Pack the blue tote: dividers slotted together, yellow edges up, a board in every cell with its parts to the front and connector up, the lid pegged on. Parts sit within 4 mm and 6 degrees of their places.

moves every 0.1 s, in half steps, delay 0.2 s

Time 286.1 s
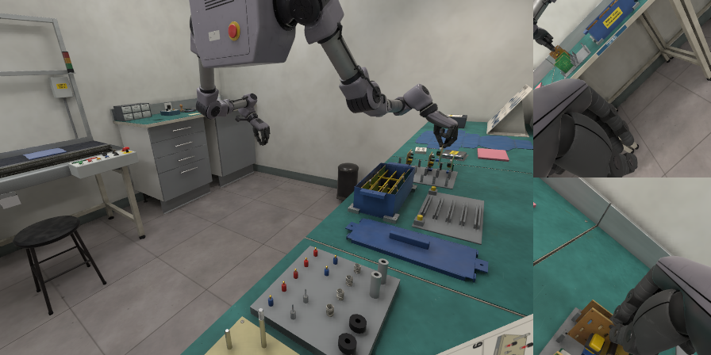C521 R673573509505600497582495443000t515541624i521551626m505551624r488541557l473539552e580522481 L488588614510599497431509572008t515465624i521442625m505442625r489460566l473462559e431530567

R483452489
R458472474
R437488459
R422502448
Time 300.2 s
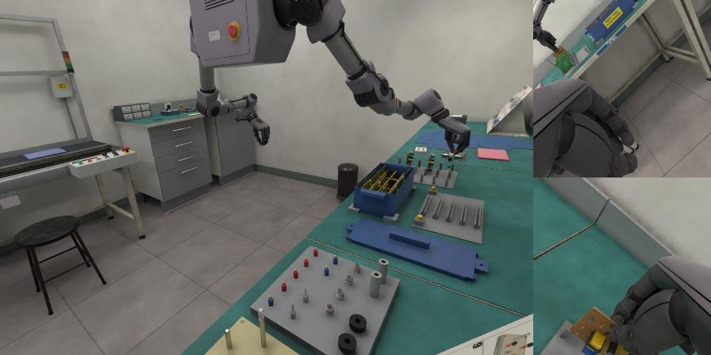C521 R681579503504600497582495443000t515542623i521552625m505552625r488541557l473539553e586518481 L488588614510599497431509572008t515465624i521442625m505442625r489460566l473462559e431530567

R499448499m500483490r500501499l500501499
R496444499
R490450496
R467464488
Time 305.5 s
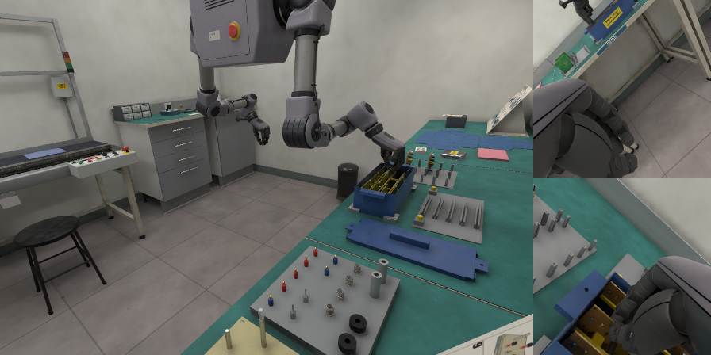C521 R608585477504600497586495450000t515542624i521553625m505551625r488543555l472540551e523538436 L488588614510599498431509572008t515465624i521442625m505442625r489460566l473462559e431530567

hold
R499502499
hold
hold
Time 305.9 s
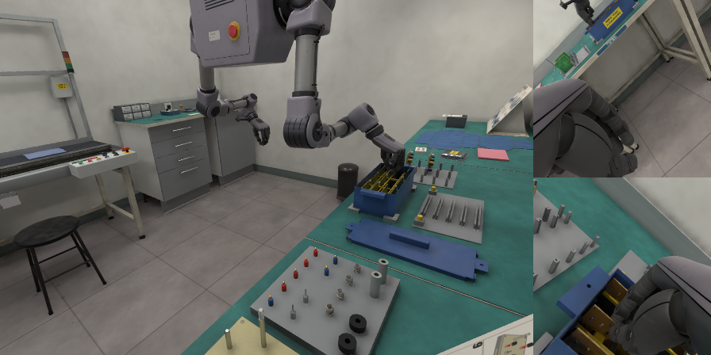C521 R608586477502600498587497450000t515542624i521553625m505551625r488543555l472540551e524538436 L488588614510599497431509572008t515465624i521442625m505442625r489460566l473462559e431530567

hold
R499502501t502517493i499489496m500492496
Rt500499500i500499500m500499500
Ri500501500m500501500
hold
Rt500501500i500501500m500501500
Rt500500499i500501500m500501500
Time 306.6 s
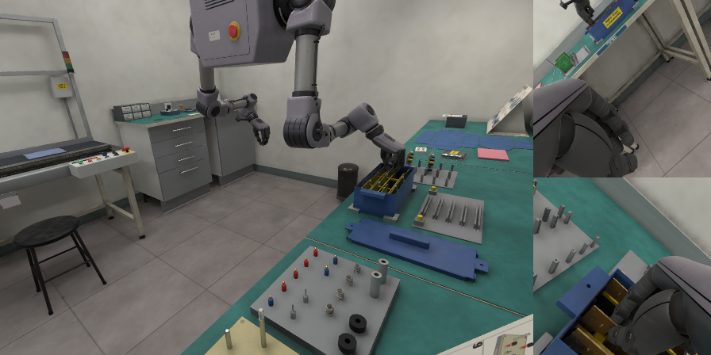C521 R608586477502600498587497450000t515539624i521554626m505552625r488543555l472540551e524538436 L489588614510599498431509572008t515465624i521442625m505442625r489460566l473462559e431530567

Rt500498499i500503499m500503499
hold
Rt500498500m500502500
Rm500502501r500499503l500499503
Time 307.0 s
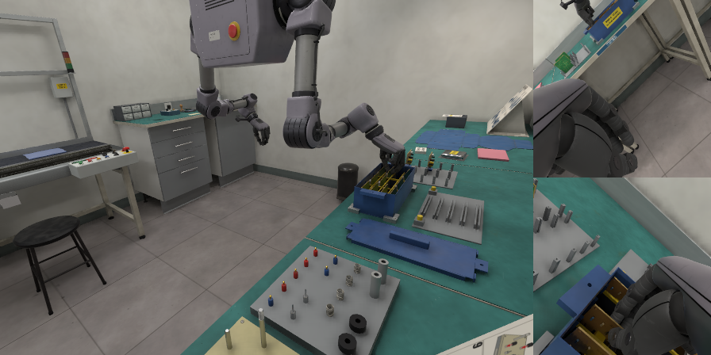C521 R608586477502600498587497450002t515538623i521556625m505554625r488543555l472540551e523538436 L488588614510599497431509572008t515465624i521442625m505442625r489460566l473462559e431530567

Rt500500501m500502501r500499505l500499504
Rt500500501r500499506l500499505
Rt500500501r500499505l500499505
Rr500499505l500499504
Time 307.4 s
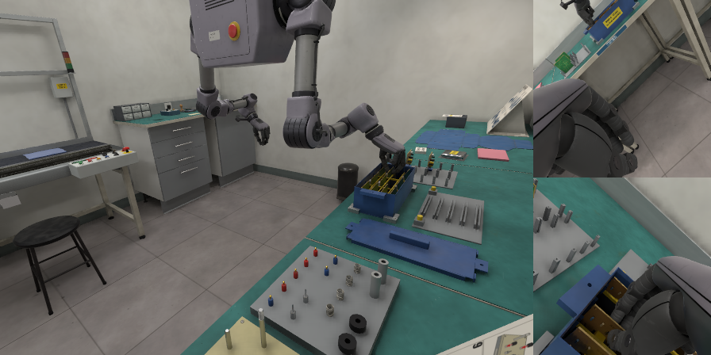C521 R608586477502600498587497450005t515537624i521558625m505557625r488542559l473539554e523538436 L488588614510599498431509572008t515465624i521442625m505442625r489460566l473462559e431530567

Rt500499500r500499504l500499503
R500498500r500499503
R500496500
R500494500
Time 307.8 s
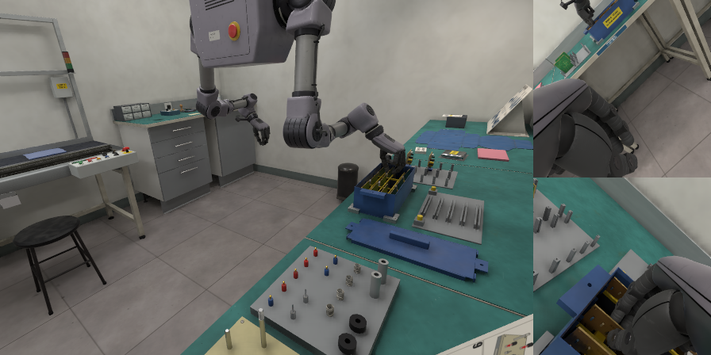C521 R608586477502600498587497450006t515537624i521558625m505557625r489541565l473538559e523538436 L488588614510599498431509572008t515465624i521442625m505442625r489460566l473462559e431530567

R500492500
R500492500
R500490500
R500482500
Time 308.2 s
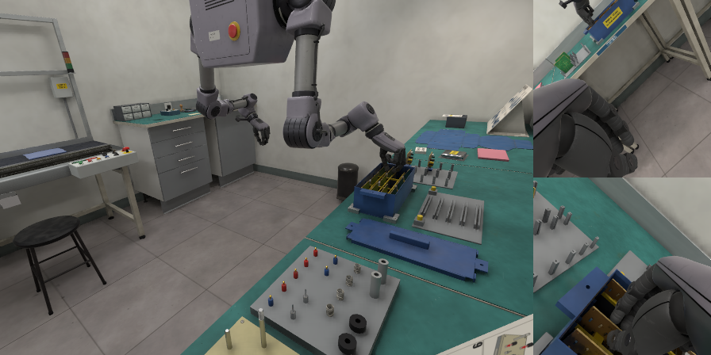C521 R608585477502600498587497450006t515536624i521558625m505557625r489540566l473538559e524538436 L488588614510599498431509572008t515465624i521442625m505442625r489460566l473462559e431530567

R500472500
R506466506
R520470514
R540480527500502500500i500501501m500501500
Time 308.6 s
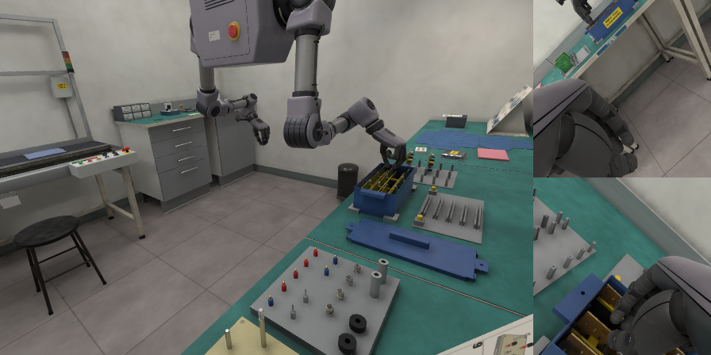C521 R608581477502600498587497450006t515536624i521558625m505557625r489540566l473538559e524538436 L488588614510599497431509572008t515465624i521442625m505442625r489460566l473462559e431530567

R560490541499504499500
R572494549t500499500i500501500
R573498551500502500500m500501500
R575498549500504500500
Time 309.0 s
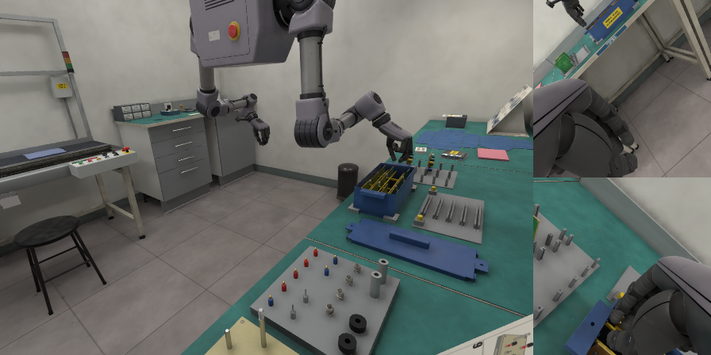C521 R617577483502600498586497449007t515536624i521559626m505558625r489540566l473538559e532540441 L488588614510599498431509572008t515465624i521442625m505442625r489460566l473462559e431530567

R575496546t500499500
R577496549500504497500t500499500i500501500m500501500
R577496549
R579496551500504497500t500499500i500501500m500501500
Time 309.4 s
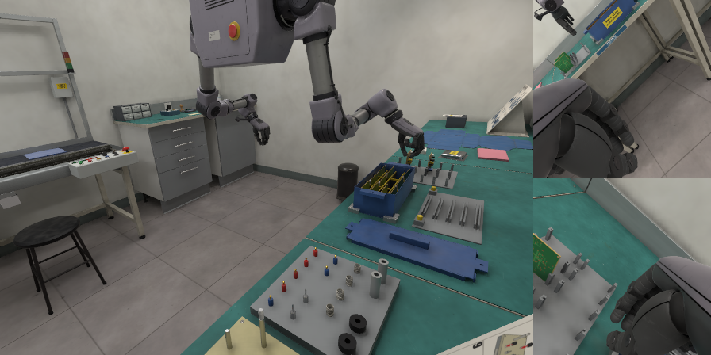C521 R632577493502600498585497447009t515535624i521559625m505559625r489540566l473538559e546540453 L488588614510599498431509572008t515465624i521442625m505442625r489460566l473462559e431530567

R579498551
R577498549t500499500i500501500m500501500
R577498549499502499500
R576498548500504497500t500499500i500501500m500501500
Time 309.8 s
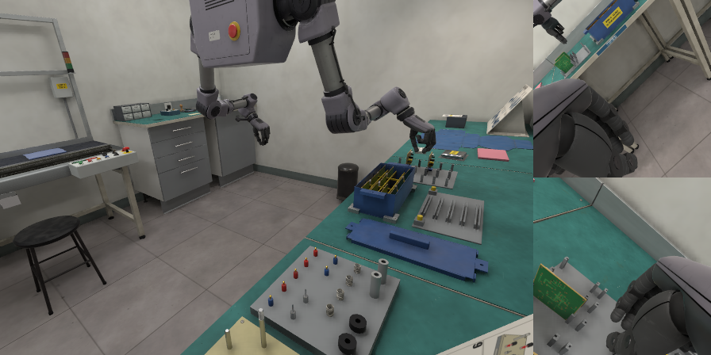C521 R649576503503600497583496445011t515534624i522560625m505560625r489540566l473538559e560536466 L489588614510599498431509572008t515465624i521442625m505442625r489460566l473462559e431530567

R569500547
R549508536501502499500
R524520521
R504526507
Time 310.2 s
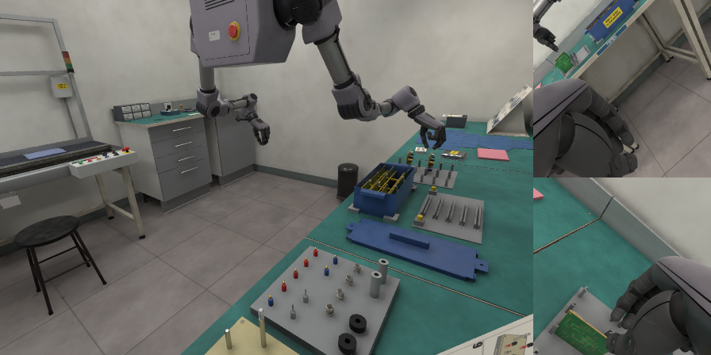C521 R664576513504600497582495443013t515533624i522561625m505561626r489540566l473538559e572527480 L489588614510599498431509572008t515465624i521442625m505442625r489460566l473462559e431530567

R497522500
R500514500
hold
hold
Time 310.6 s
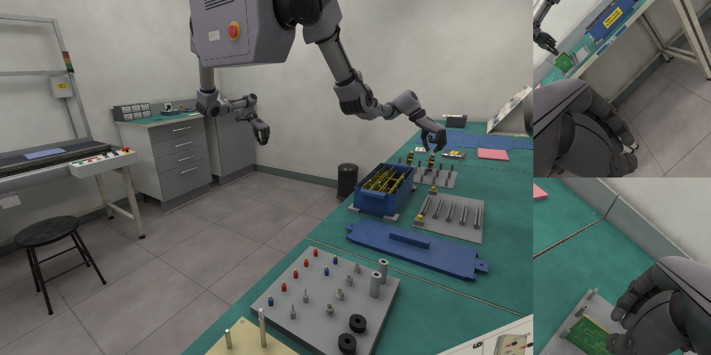C521 R665581515504600497582495443013t515533624i522561625m505561626r489540566l473538559e575524484 L488588614510599497431509572008t515465624i521442625m505442625r489460566l473462559e431530567

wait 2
R500502500
R500504500
R500510500
R499514501
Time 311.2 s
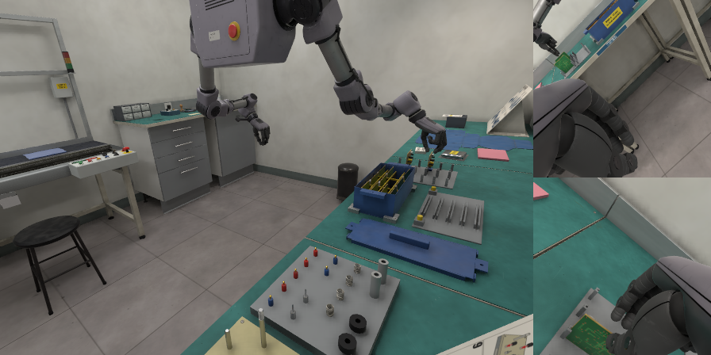C521 R665581515504600497582495443013t515533624i522561625m505561626r489540566l473538559e575524484 L488588614510599498431509572008t515465624i521442625m505442625r489460566l473462559e431530567

R499516501
R500512500
R501510499
R501506499499500499500
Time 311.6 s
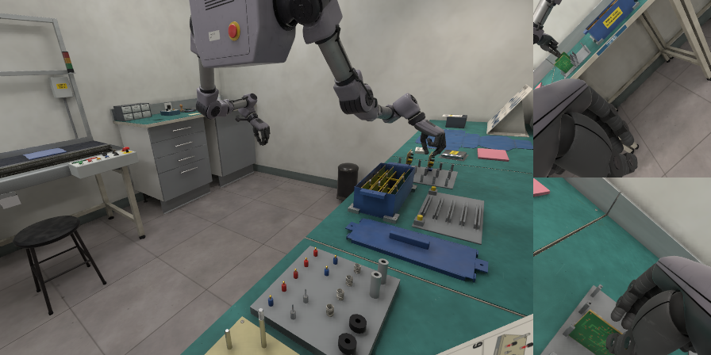C521 R665584515504600497582495443013t515533624i522561625m505561626r489540566l473538559e575524485 L488588614510599498431509572008t515465624i521442625m505442625r489460566l473462559e431530567

hold
hold
hold
Rt500504500i500498500m500496500
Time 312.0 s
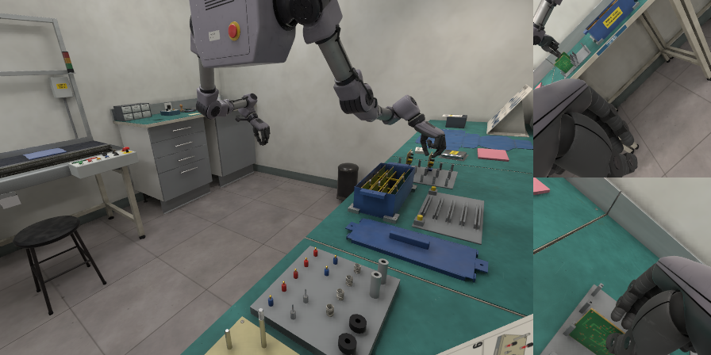C521 R665585515505600497582494443013t515533624i522561625m505561626r489540566l473538559e576524485 L488588614510599498431509572008t515465624i521442625m505442625r489460566l473462559e431530567

Rt500505500i500496500m500495500
Rm500494500
Rt500505500i500496500m500494500
Rt500504500i500496500m500494500
Rt500504500i500496500
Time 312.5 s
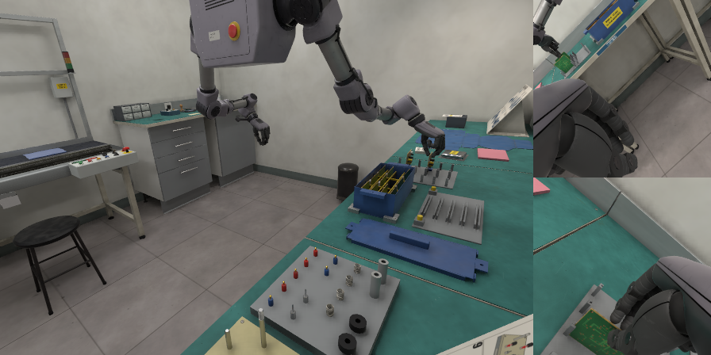C521 R665585515505600497582494443004t515537624i521557625m505556626r489540566l473538559e575524485 L488588614510599498431509572008t515465624i521442625m505442625r489460566l473462559e431530567

Rt501500500i500495500m500499499
Rt501507498i500498499m500495498
Rt503521491i499492496m500489494r500500498l500500498
Rt504533483i499487493m500484491r500500497
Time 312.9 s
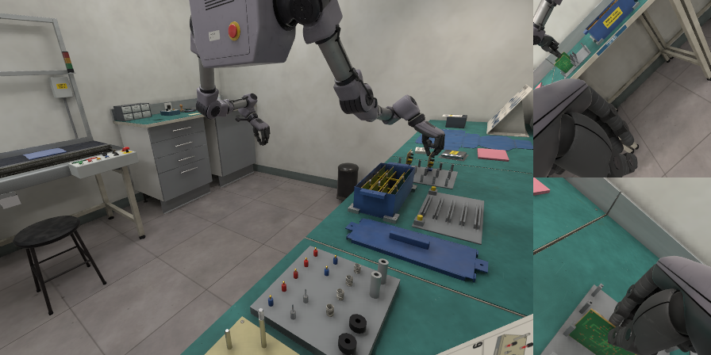C521 R665585515505600497582494443000t515538625i521553626m505552626r489540566l473538559e575524485 L488588614510599498431509572008t515465624i521442625m505442625r489460566l473462559e431530567

Rt505535481i499484492m500482489l500500497
R500498500r500500497
R499492501r500500497l500500498
R499484501l500500498
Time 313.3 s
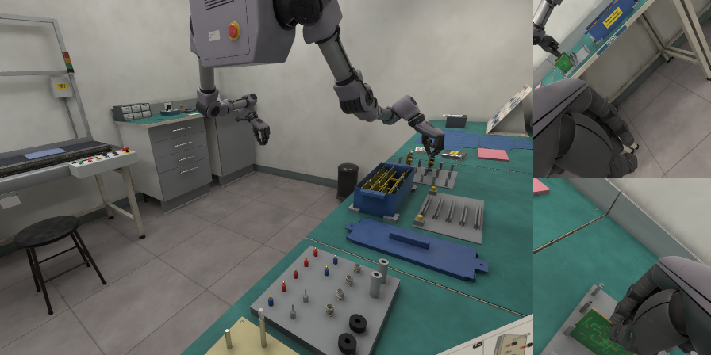C521 R665585515505600497582494443000t514542624i521553624m505552626r489540563l473538556e575524485 L488588614510599497431509572008t515465624i521442625m505442625r489460566l473462559e431530567

R499476501r500500497l500500498
R500472500
R500470500r500501497l500501498
R501468501
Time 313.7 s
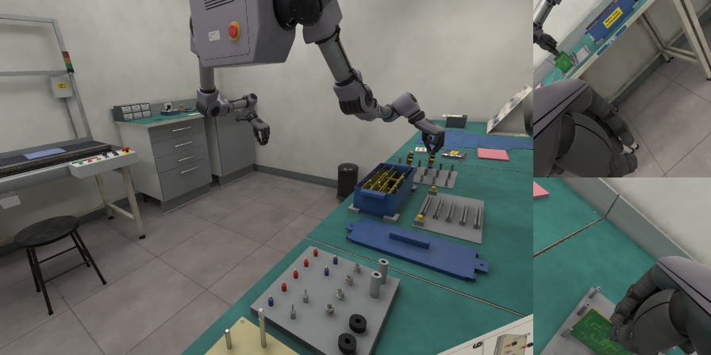C521 R665581515505600497582494443000t514542624i521553624m505552626r489540559l473538554e575524485 L488588614510599497431509572008t515465624i521442625m505442625r489460566l473462559e431530567

R501462501
R501454501r500501499l500501499
R501448499
R500444497
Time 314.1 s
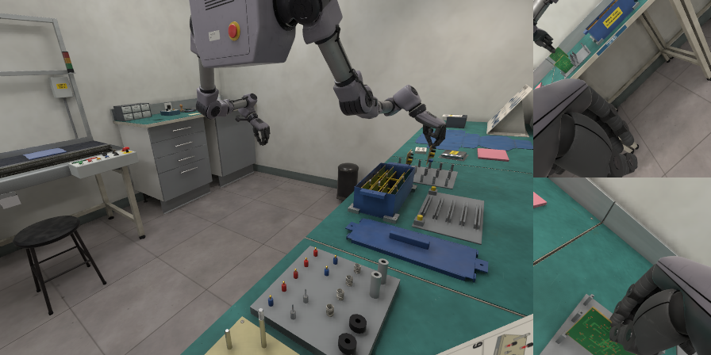C521 R665574515505600497582494443000t514542624i521553624m505551626r488541557l473539552e575525484 L488588614510599497431509572008t515465624i521442625m505442625r489460566l473462559e431530567

R500444497500498500500r500501499l500501499
R494460494500488500500
R486478489500476500500
R480496483499468501500
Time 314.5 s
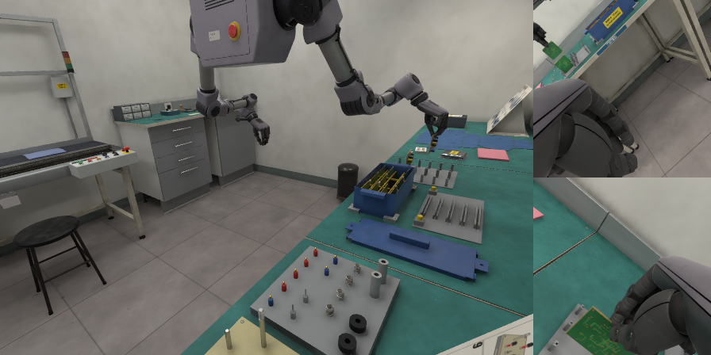C521 R665563515505600497583494444000t514542624i521553624m505551626r488542556l472540551e575525483 L488588614510599497431509572008t515465624i521442625m505442625r489460566l473462559e431530567

R480500483500466500500
R480500483500464500500
R480500483500464500500
R478502482500464500500
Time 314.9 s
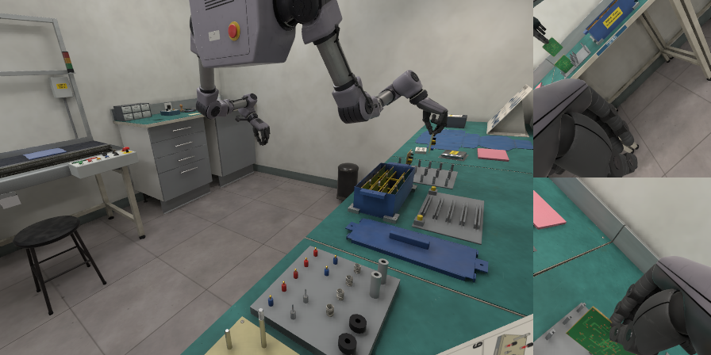C521 R661562512505600498593494464000t514542624i521553624m505551626r488543556l472540551e572530474 L488588614510599497431509572008t515465624i521442625m505442625r489460566l473462559e431530567

R480500481500464500500
R480500481500464500500
R480500483501464501500
R480500483501464501500
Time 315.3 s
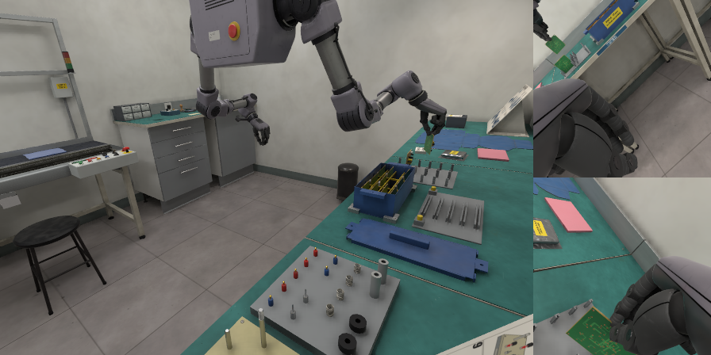C521 R657562508506600499599494489000t514542624i521553624m505551626r488543556l472540551e568533462 L488588614510599497431509572008t515465624i521442625m505442625r489460566l473462559e431530567

R481500482500464500500
R480500481500464500500
R478500482503464500500
R480500481503464500500
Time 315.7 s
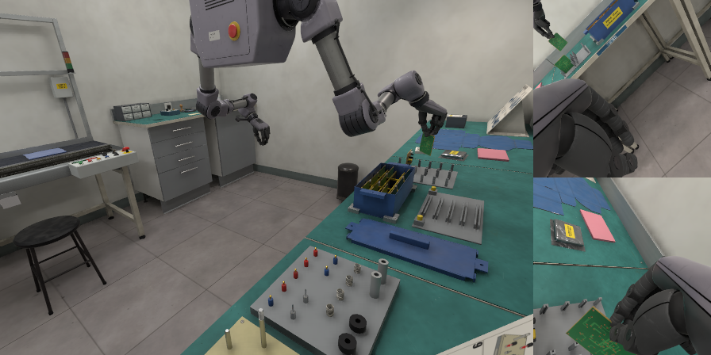C521 R653562505506600500599494515000t514542624i521553624m505551626r488543556l472540551e566534449 L488588614510599497431509572008t515465624i521442625m505442625r489460566l473462559e431530567

R480500481500464500500
R480500481500464500500
R478500482500464500500
R480500481501464501500
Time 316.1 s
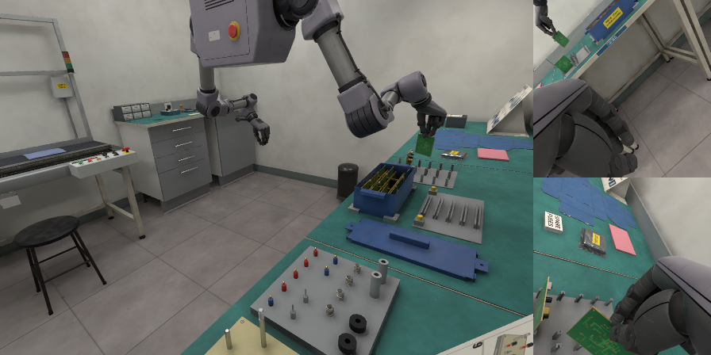C521 R649562501506600502592494539000t515542624i521553624m505551626r488543556l472540551e567531434 L488588614510599497431509572008t515465624i521442625m505442625r489460566l473462559e431530567

R480500481501464501500
R481500482501464501500
R478500482503464500500
R480502483503464500500
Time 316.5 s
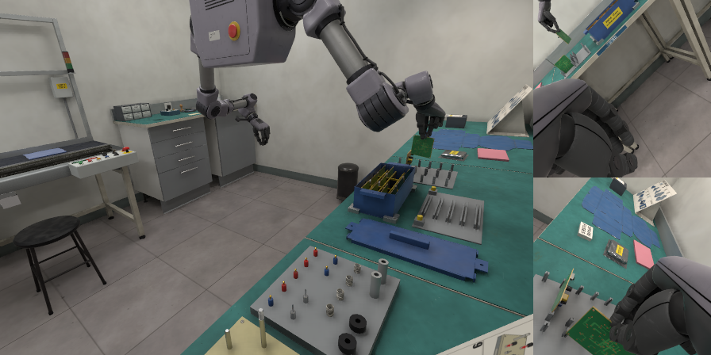C521 R644562497505600504579494561000t515542624i521553624m505551626r488543556l472540551e570523419 L488588614510599497431509572008t515465624i521442625m505442625r489460566l473462559e431530567

R480502483500464500500
R483500483500464500500m500482488
R483500481501464501500
R483500481501464501500
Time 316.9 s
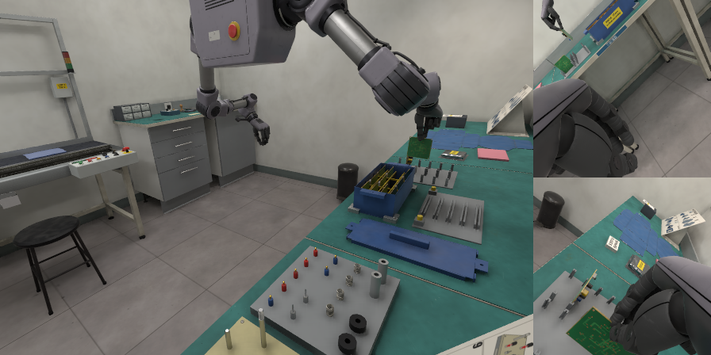C521 R640562494505600505560493579000t515542624i521553624m505551626r488543556l472540551e575512407 L488588614510599497431509572008t515465624i521442625m505442625r489460566l473462559e431530567

R481498482501464501500
R480498483503464500500
R481500482501464501500
R481502482501464501500
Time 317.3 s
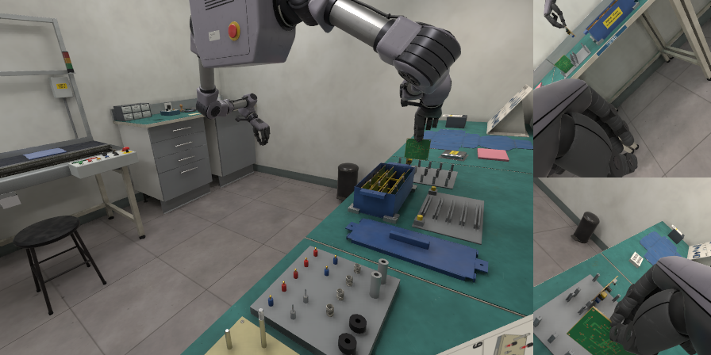C521 R636562490503600507538492592000t515542624i521553624m505551625r488543556l472540551e582497399 L488588614510599497431509572008t515465624i521442625m505442625r489460566l473462559e431530567

R481502482501464501500
R480502481501464501500e546422513
R480502481500464500500e540434516
R480502483500464500500
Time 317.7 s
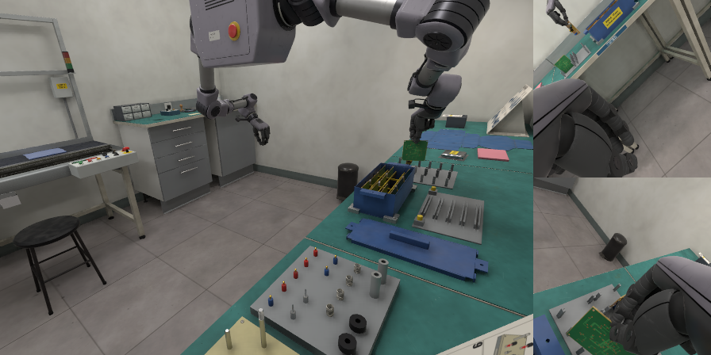C521 R631563487501600509513491599000t515542624i521553624m505551625r488543556l472540551e591480397 L488588614510599497431509572008t515465624i521442625m505442625r489460566l473462559e431530567

R480500483500464503500
R480500486501462501500
R481500485501462501500
R480502483501464501500
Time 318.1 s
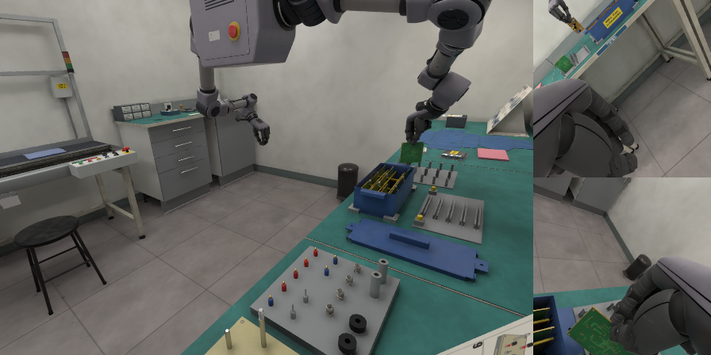C521 R627563483498600509488491599000t515542624i521553624m505551625r488543556l472540551e596471400 L488588614510599497431509572008t515465624i521442625m505442625r489460566l473462559e431530567

R480500483501464501500
R480500483501464501500
R478502482501462501500
R478502482500464500500
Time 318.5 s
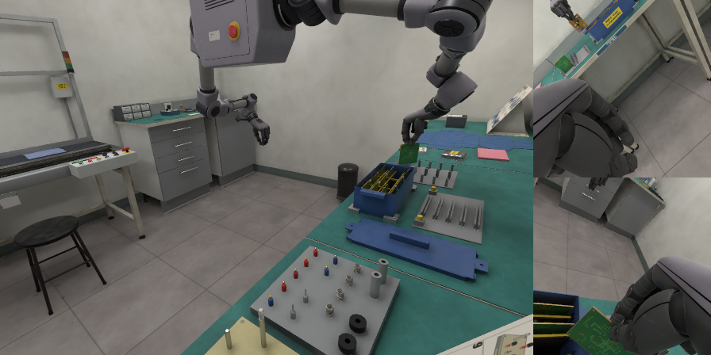C521 R623563480496599510463489592000t515542624i521553624m505551625r488543556l472540551e596474400 L488588614510599498431509572008t515465624i521442625m505442625r489460566l473462559e431530567

R478500482500464500500
R480500481500464500500
R481500482501464501500
R480502483500464503500
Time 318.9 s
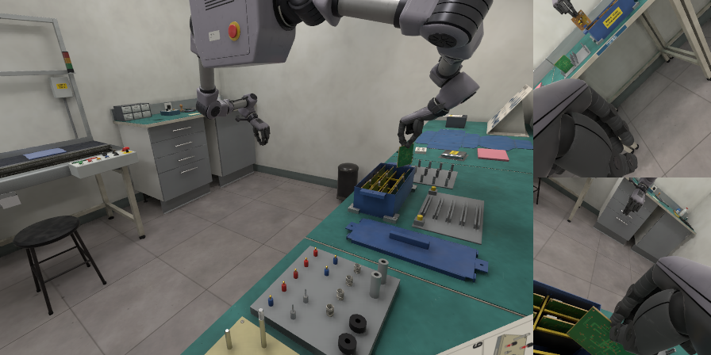C521 R619563476494599509440489579000t515542624i521553624m505551625r488543556l472540551e594479400 L488588614510599498431509572008t515465624i521442625m505442625r489460566l473462559e431530567

R480502483500466500500
R483502486500472500500
R490500490500480500500
R494500494
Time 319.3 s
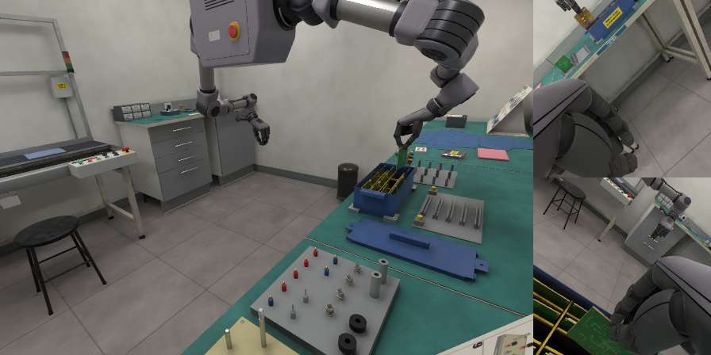C521 R614564473491599508423488562000t515542624i521553624m505551625r488543556l472540551e592485401 L488588614510599498431509572008t515465624i521442625m505442625r489460566l473462559e431530567

R499500499499496501500
Rt505532483
hold
hold
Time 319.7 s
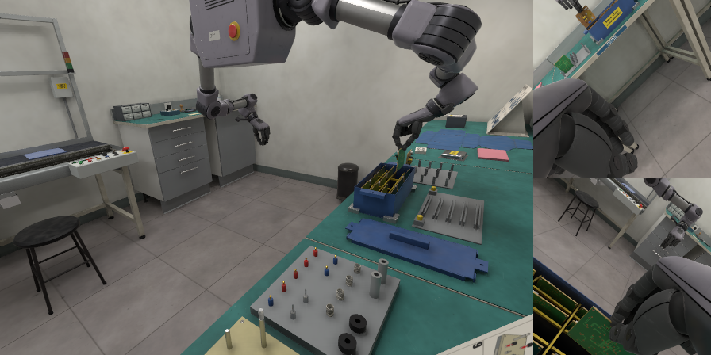C521 R613564472490599507419488557000t515542624i521553624m505551625r488543556l472540551e592487402 L488588614510599497431509572008t515465624i521442625m505442625r489460566l473462559e431530567

R500500497499494499500
R500504494500488497500
R500512497500490497500
R500520500499494499500
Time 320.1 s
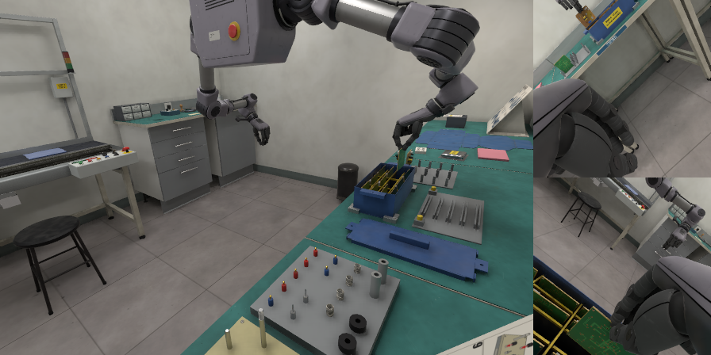C521 R613564472490599507417488554000t515542624i521553624m505551625r488543556l472540551e592488402 L488588614510599497431509572008t515465624i521442625m505442625r489460566l473462559e431530567

R499526501
R497528500
R500528500
R501530499
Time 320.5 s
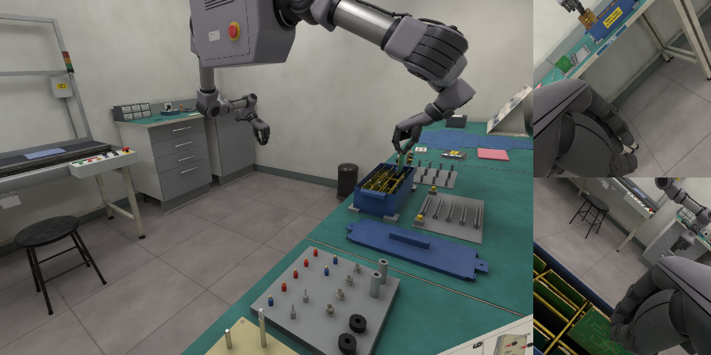C521 R613568471491599506415489551000t515542624i521553624m505551625r488543556l472540551e589495404 L488588614510599498431509572008t515465624i521442625m505442625r489460566l473462559e431530567

R500530500
R499528501
R499526501
R500522500
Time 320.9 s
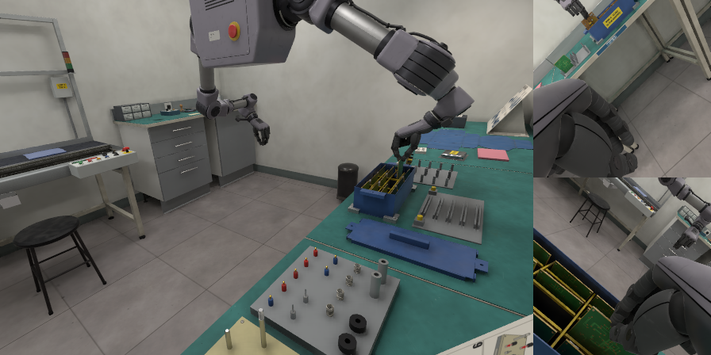C521 R613574471491599506415489551000t515542624i521553624m505551625r488543556l472540551e586502407 L488588614510599498431509572008t515465624i521442625m505442625r489460566l473462559e431530567

R500516500
R501510499
hold
hold
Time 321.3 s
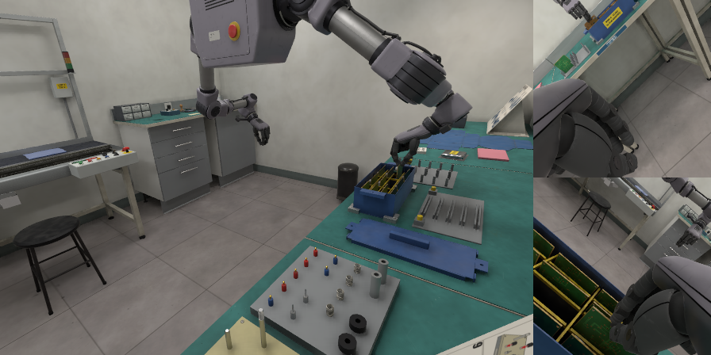C521 R613579471491599506415489551000t515542624i521553624m505551625r488543556l472540551e584507409 L488588614510599498431509572008t515465624i521442625m505442625r489460566l473462559e431530567

hold
R500502500501500501500
R500506500
R500510500503500503500
R499512501503500503500
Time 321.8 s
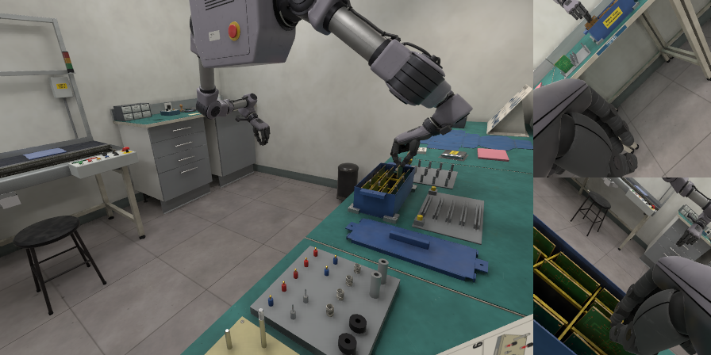C521 R613579471490599506415488551000t515542624i521553624m505551625r488543556l472540551e583507410 L488588614510599497431509572008t515465624i521442625m505442625r489460566l473462559e431530567

R500514503503500503500
R501514501503500503500
R503514500503500506500
R501514499503500506500
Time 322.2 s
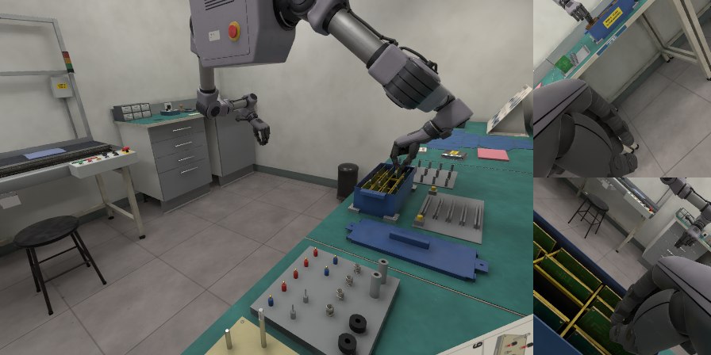C521 R613582472489599508415486551000t515542624i521553624m505551625r488543556l472540551e583510411 L488588614510599498431509572008t515465624i521442625m505442625r489460566l473462559e431530567

R500514500503500503500
R500512500503500503500
R500510500
R501506499
